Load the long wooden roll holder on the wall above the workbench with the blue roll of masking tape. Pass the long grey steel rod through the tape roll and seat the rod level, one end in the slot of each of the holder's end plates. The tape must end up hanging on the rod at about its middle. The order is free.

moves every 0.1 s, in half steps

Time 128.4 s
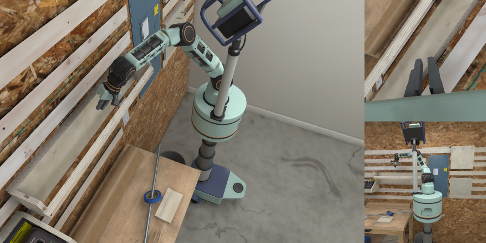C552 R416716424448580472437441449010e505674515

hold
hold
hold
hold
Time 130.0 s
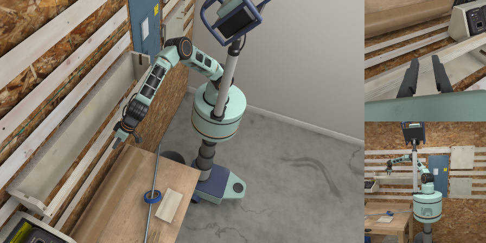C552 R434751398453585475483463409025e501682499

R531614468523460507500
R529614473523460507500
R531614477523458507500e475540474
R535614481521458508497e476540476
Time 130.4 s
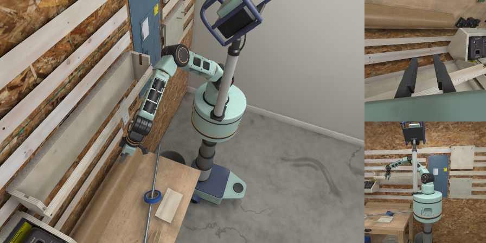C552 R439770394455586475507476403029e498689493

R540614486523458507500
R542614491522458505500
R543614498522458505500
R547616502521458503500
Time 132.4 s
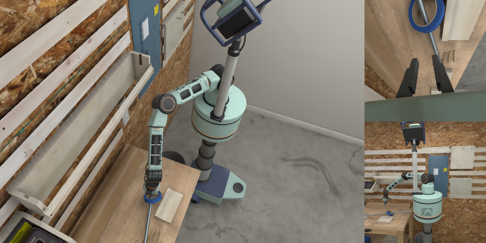C552 R468867388486598489597512479026e486749470

R506578475512468492500e523606474
R503558483508476494500e523576478
R503534492e513546490
R501514497502494499500e506522495
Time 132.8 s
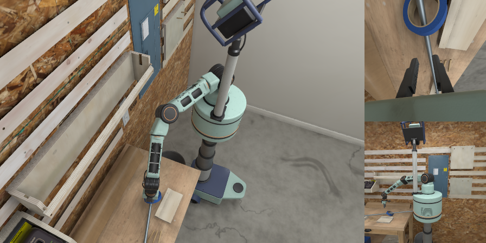C552 R469876385491599493599509493026e490764466

Re502504499
hold
hold
hold
R500504500
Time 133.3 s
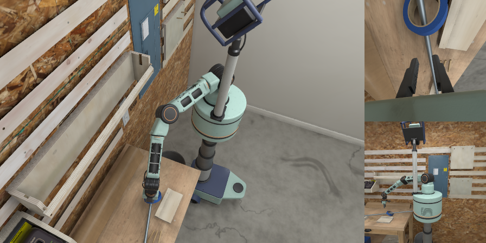C552 R468877385491599493599509493026e490764466

R500518500e500518500
R500536500e500536500
R503554501e500554500
R500560500e502560499
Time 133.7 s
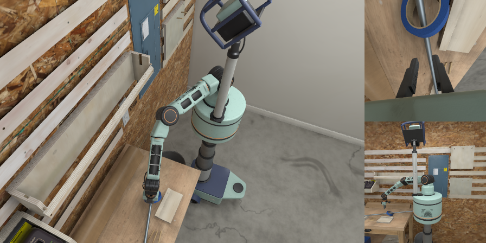C552 R468882385491599493599509493026e490769466

R500560500e504560498
R500552500e502552499
R500534500e496536502
hold
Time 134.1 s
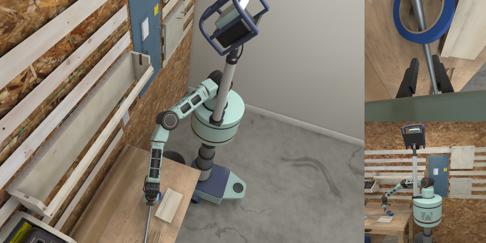C552 R469891385491599493599509493026e490778466

hold
hold
hold
hold
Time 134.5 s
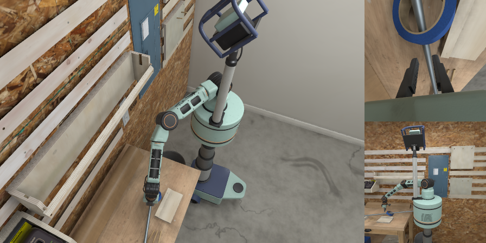C552 R468891385491599493599509493026e490779466

R504522503
R504542505
R505554506
R502552504
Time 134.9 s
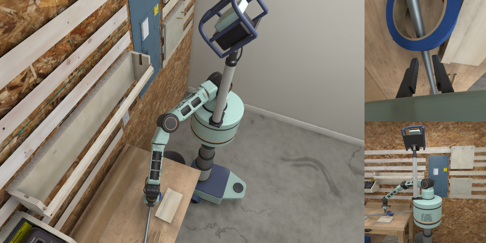C552 R469898385491599493599509493026e491783465

R499544503
R499542503
R498538501
R498534501
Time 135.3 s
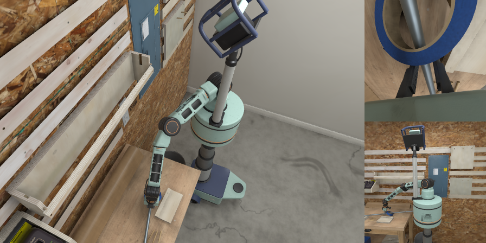C552 R468905386491599493599509493026e493790464

R498524501
hold
hold
R501500502500500500474
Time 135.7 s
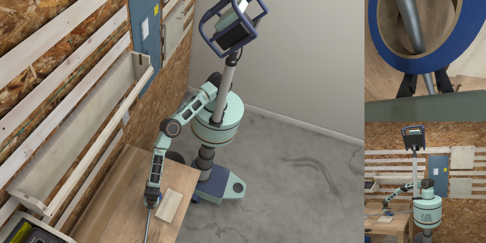C552 R468908386491599493599509493026e495792464

hold
hold
hold
hold
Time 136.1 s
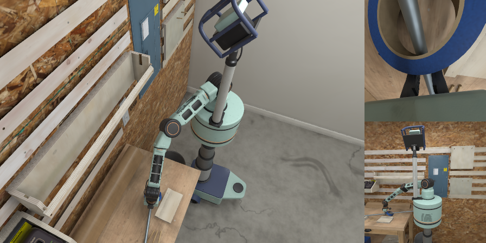C552 R468908386491599493599509493017e495792464

hold
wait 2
R499486507500500504500
R497474517500500509500
R493460528501500513500
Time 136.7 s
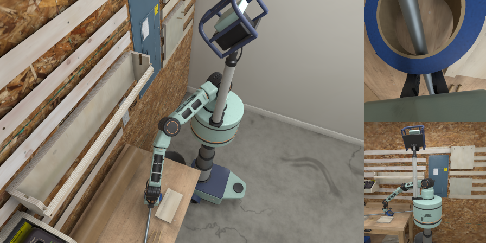C552 R468906387488599493599512493017e493790465

R491456533502500514500e475432512
R493456541505500515500e478430510
R492460544506500517500e484432508
R492466545506500517500
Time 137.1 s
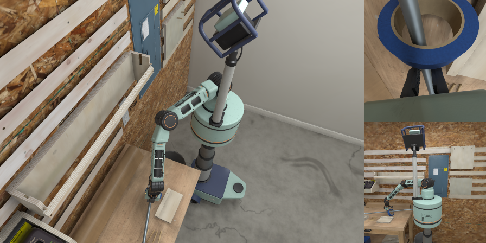C552 R466899394478598495598521493017e489778466

R492472544504500518500
R490476540503500516500
R490480536502500514500
R489482534503500512500
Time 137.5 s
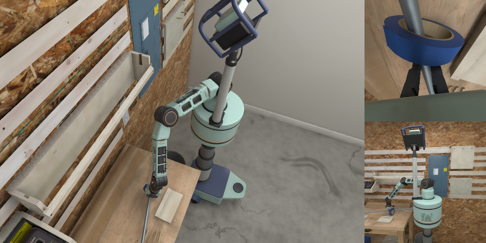C552 R464896401469595496595530493017e489769466

R489484529503500512500
R494488520
R498492510
hold
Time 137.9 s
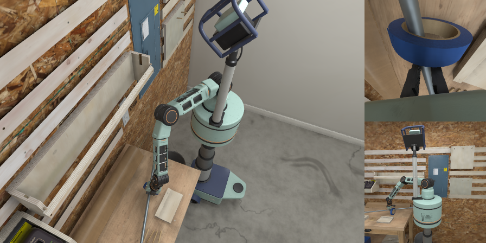C552 R463895404466594497594534494017e489765466

hold
hold
hold
R501504502
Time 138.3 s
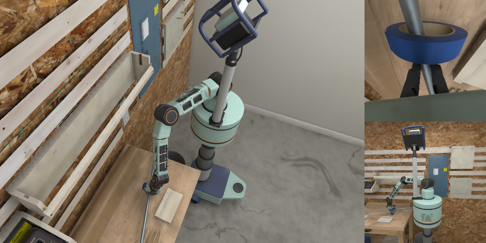C552 R463895404466594497594534494017e489765466

R501512502
R501520502501502502500
R500522500501504502500
R498516501501508502500
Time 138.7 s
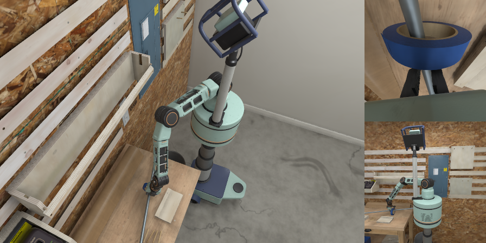C552 R463898404465594498593535492017e490768465

R497510504501510502500
R494502505501512502500
R494498505499514503500
R493498503499514503500
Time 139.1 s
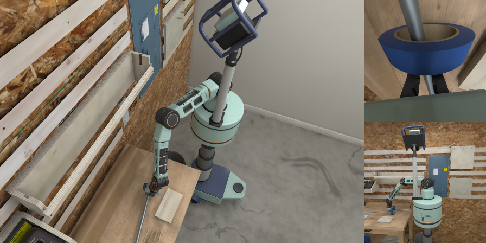C552 R462900405464593501592536485017e491770464

R494498505499514503500
R494498505501514502500
R494498505501514502500
R495498504501514502500
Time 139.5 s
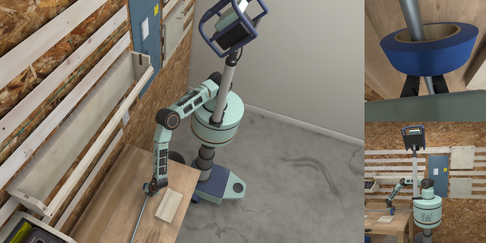C552 R461900406463593504590537477017e491771464

R495498503501512502500
R496498502501508502500
hold
hold
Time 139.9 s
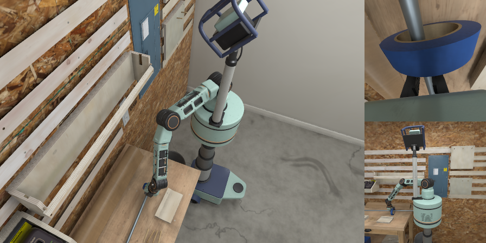C552 R460900406463593506589538473017e492773463

hold
R504494503500502504500
R505490506502502508500
R506488508503502512500
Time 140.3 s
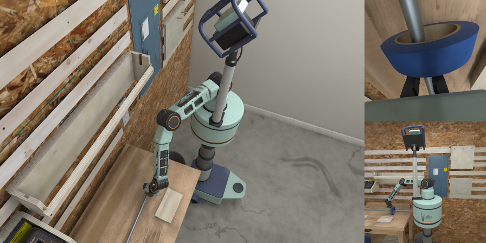C552 R460900406460591507587540472017e493772462

R507486510506502513500
R507486510507502515500
R504482509506502513500
R505468506505500511500
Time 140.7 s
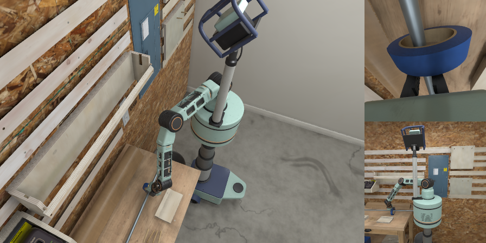C552 R461898408453588510584548473017e496770459

R502452504503500507500e500464500
R502432504503502505500
R499412503501504506500
R498394505502504508500
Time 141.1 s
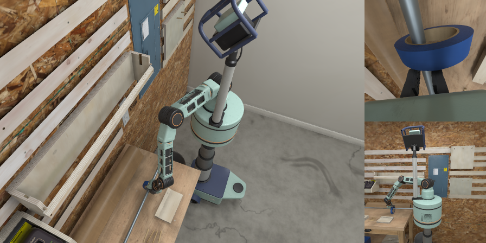C552 R461886408450586511581551472017e496762459

R494382511503504507500
R491376518
R485372525502502504500e495394536
R484372527502502504500e493396543
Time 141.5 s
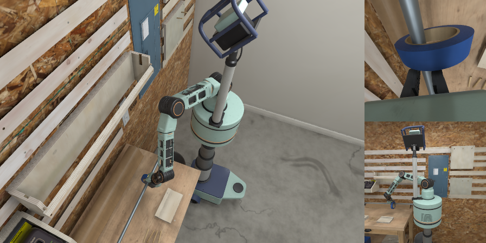C552 R459866411448584513579554472017e496745463

R485372529
R485372529502502504500
R484372527500502504500
R482372528501502506500
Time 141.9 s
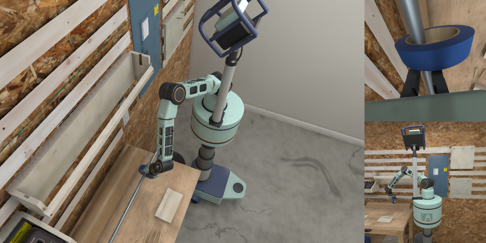C552 R456845416446583514578556472017e496728470

R482372528
R483372525502502504500e516418554
R482372524
R481370522501502502500
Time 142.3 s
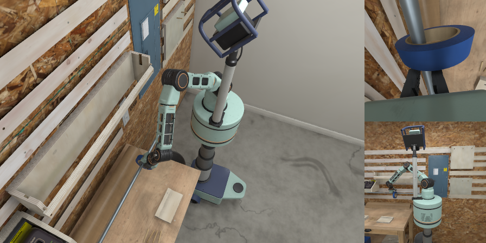C552 R453824420444582515577557472017e499713479

R481370522
R481370520501502502500
R481372520
R480372518
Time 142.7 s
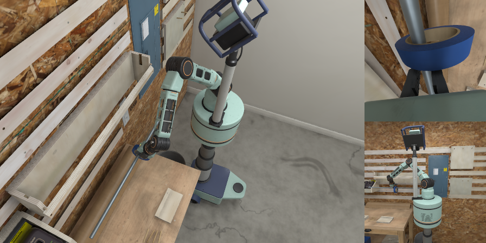C552 R450802424444581516576558472017e504701488

R481372516499500503500e527448549
R480370514
R480372514
R477370513
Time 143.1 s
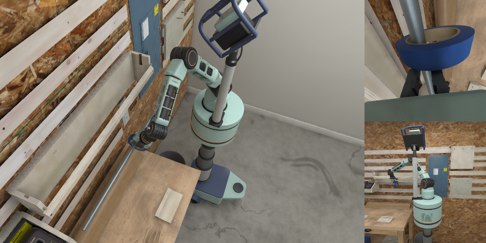C552 R446781426443581516576559472017e508693496

R479372512
R479372512
R479372512
R475374514
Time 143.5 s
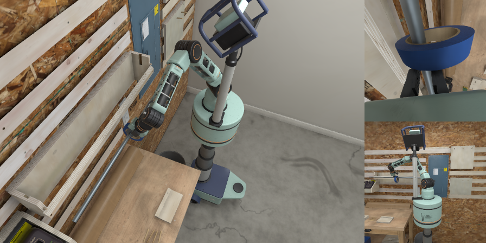C552 R442760428444581516576558472017e513687501

R471376514
R466380516
R462386518e496498511
R458390519e490502507
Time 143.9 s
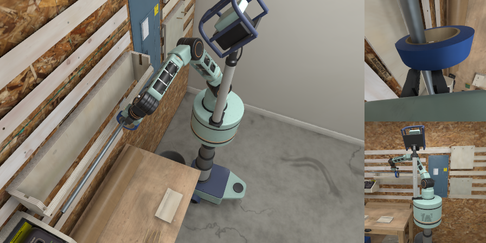C552 R436740430444581516576558472017e515685504

R452394520499500498500
R443406524
R433422527
R422444532
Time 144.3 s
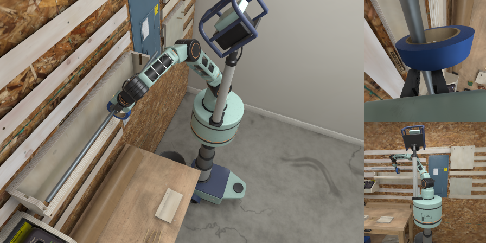C552 R426725434445582516577557472017e512687503

R415466535
R409486538
R411500537
R418514532
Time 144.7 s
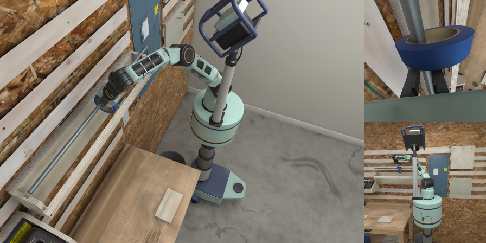C552 R411723440445582515577557472017e505693501

R430524526
R452536520
R473540513
R490528507
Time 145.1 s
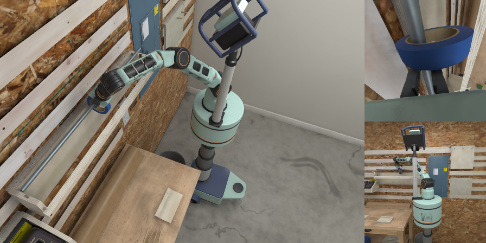C552 R402730443444582515577558471017e500697501

hold
hold
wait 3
R504496500
R505496502
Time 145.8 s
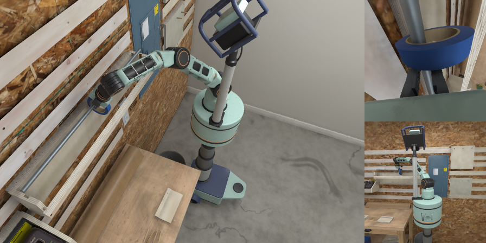C552 R402731443444582515577558471017e499698502

hold
hold
hold
R502496499500502500500
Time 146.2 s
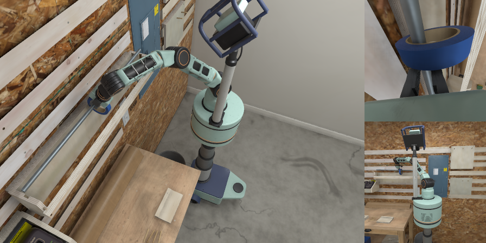C552 R402731444444582515577558471017e500697502

hold
R503496501
hold
hold
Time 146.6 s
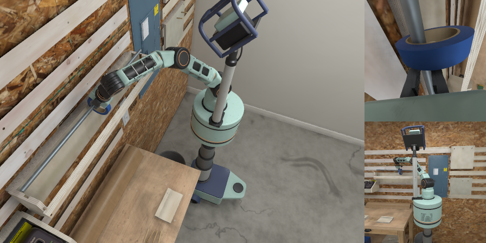C552 R402731444444582516576558471017e500697502

R500506500502500499500
R499518498504500498500
R499528498
R500532500504500498500
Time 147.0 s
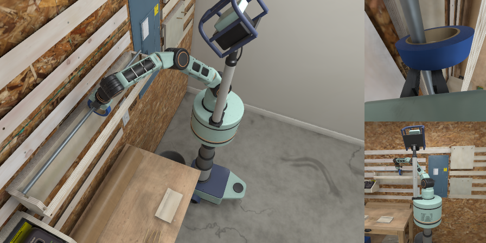C552 R402735443445582517577557472017e499698501

R501530502
R502526504
R503524501
R502524499e493502510
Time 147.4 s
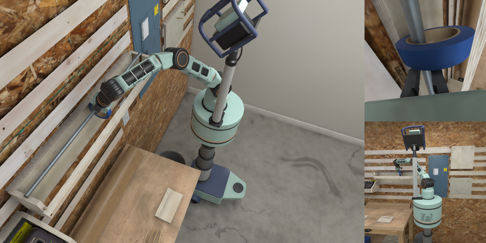C552 R401740443445582517577557472017e498699502

R503522501
R503520501
R503512501
hold
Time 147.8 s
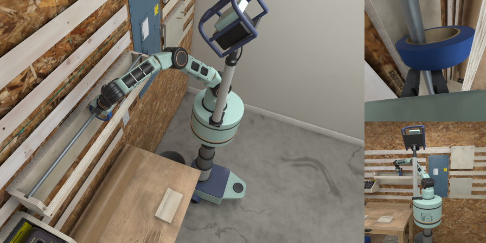C552 R401744443446582518577557472017e497699503

hold
R503496501
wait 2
R503512501
R503526501
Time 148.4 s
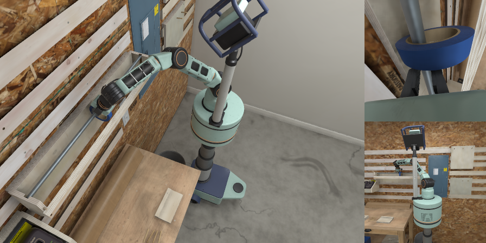C552 R402745443445582517577557472017e497699503

R503534501
R503534501
R504530498
R504530500
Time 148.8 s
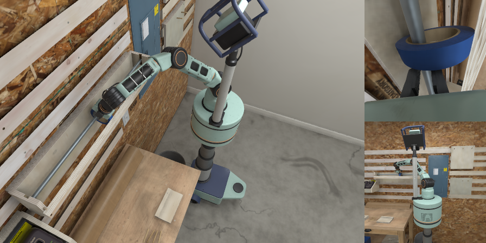C552 R401751443445582517577557472017e497699504

R503530501
R503530501
R503520501
hold
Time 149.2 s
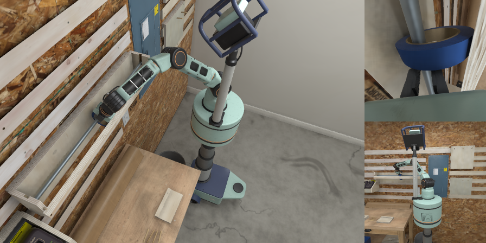C552 R401756443445582518577557472017e496700504

hold
hold
hold
R501498502500500500518
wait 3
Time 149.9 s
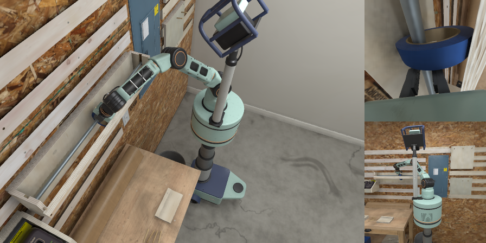C552 R402756443445582518577557472027e496700504

R502500499
hold
R504498498
R514480496
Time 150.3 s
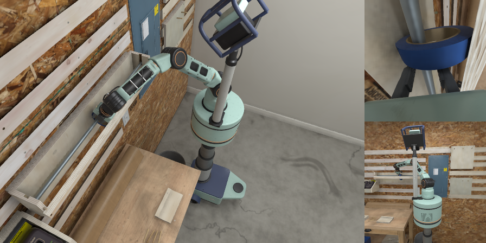C552 R402756443445582518577557472035e496700504

R531458490500500500505
R555432481
R577416475500500500521
R597418466
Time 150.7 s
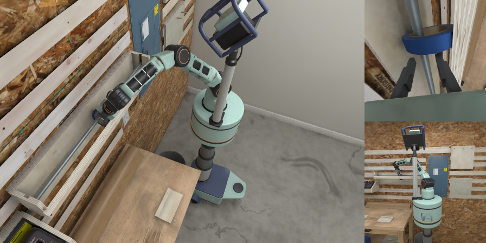C552 R409747441445582517577557472047e501695504

R612430461500500500526e557456500
R618442456e556460498
R614450456500500500510
R594460465
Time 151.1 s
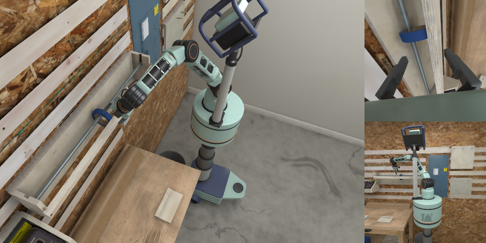C552 R428736434445582517577558472080e511688504

R570472474
R540484486
R519492493
hold
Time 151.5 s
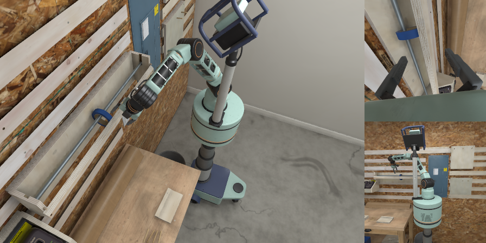C552 R437733431445582517577558472080e515685503

R500498500
R500500500
hold
hold
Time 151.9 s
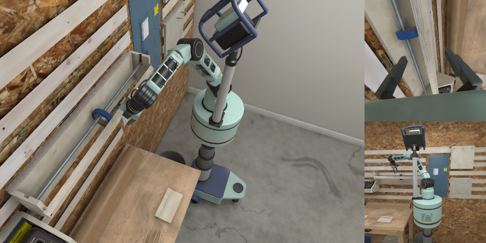C552 R437733431445582517577557472080e515685503

hold
hold
hold
hold
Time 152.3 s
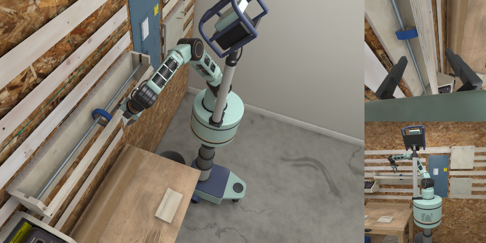C552 R437733430445582517577557472080e515685503

hold
hold
hold
hold
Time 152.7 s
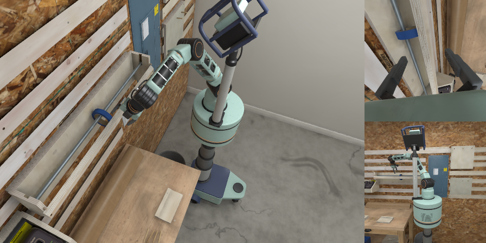C552 R437733430445582517577557472080e515685503

done
